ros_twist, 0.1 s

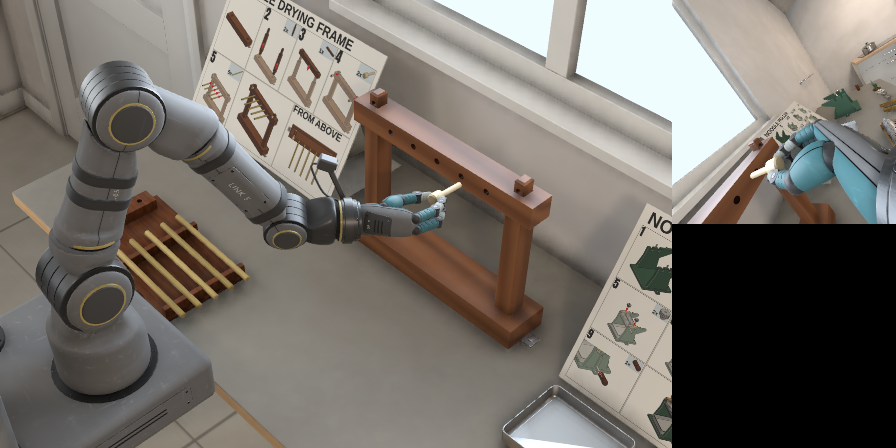R 517 -193 282, 99 1 -14, 1 -100 4, 9, tips 12 26 104, 17 51 105, 3 46 105. Base. Camera -356 -970 1280, 49 56 -67, 74 -67 -2

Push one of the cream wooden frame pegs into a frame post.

twist: {linear: {x: 0.012, y: -0.121, z: -0.003}, angular: {x: 0.02, y: -0.18, z: -0.03}}
gripper: {position: 0.000}
thumb: {thumb_x: 0.000, thumb_y: 0.000, thumb_z: 0.000}
index: {index_x: 0.000, index_y: 0.000, index_z: 0.000}
middle: {middle_x: 0.000, middle_y: 0.000, middle_z: 0.000}
cmd_vel: {linear: {x: 0.000, y: 0.000}, angular: {z: 0.00}}
